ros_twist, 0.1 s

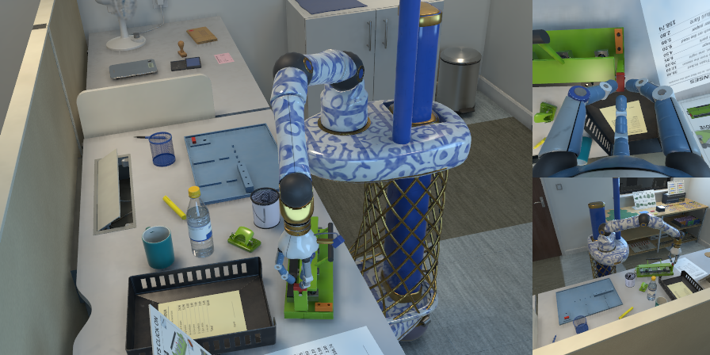R 343 517 128, 0 -1 -100, 76 65 0, 17, tips 0 -15 147, 14 8 147, -16 9 147. Base. Camera 595 1566 1106, -15 -83 -54, -97 22 -6

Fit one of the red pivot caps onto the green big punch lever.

twist: {linear: {x: 0.000, y: 0.000, z: 0.000}, angular: {x: 0.00, y: 0.00, z: 0.00}}
gripper: {position: 0.007}
thumb: {thumb_x: 0.000, thumb_y: 0.020, thumb_z: 0.010}
index: {index_x: -0.015, index_y: -0.009, index_z: 0.011}
middle: {middle_x: 0.012, middle_y: -0.006, middle_z: 0.000}
cmd_vel: {linear: {x: 0.000, y: 0.000}, angular: {z: 0.00}}
